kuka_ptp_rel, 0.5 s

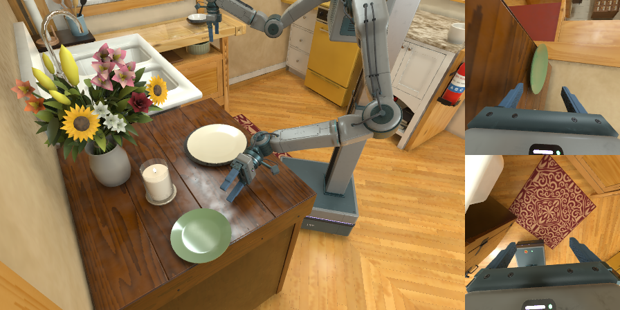R joints 48 0 68 0 -115 0, 725 -239 1084, 0 0 -100, 0 -100 0, 110. L joints -22 54 91 -27 -62 15, 413 764 975, 39 87 -31, 13 28 95, 78. Torso joints 916. Camera 277 1290 1646, 16 -71 -68, -98 -22 -1

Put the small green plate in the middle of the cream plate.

R: PTP_REL {A1 0.04, A2 -0.03, A3 -0.08, A4 -0.04, A5 0.03, A6 0.01}
L: PTP_REL {A1 0.96, A2 -0.32, A3 -1.21, A4 0.27, A5 0.17, A6 -0.32}
L: GRIP(75.4)
